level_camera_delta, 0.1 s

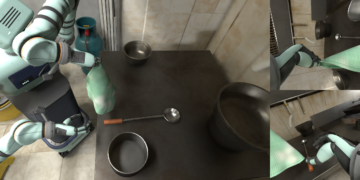R -169 624 289, 52 41 75, 83 0 -56, 42, tips 13 12 105, 17 67 105, 3 67 105. L -110 418 418, 26 73 63, -96 15 21, 0, tips 13 -35 105, 20 -41 105, 4 -36 104. Camera 1613, 6 81 59, 100 -7 0

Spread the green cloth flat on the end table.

R500500500500500500499t500500499i501500501m500501501 L500500500t502481492i496512494m500504498
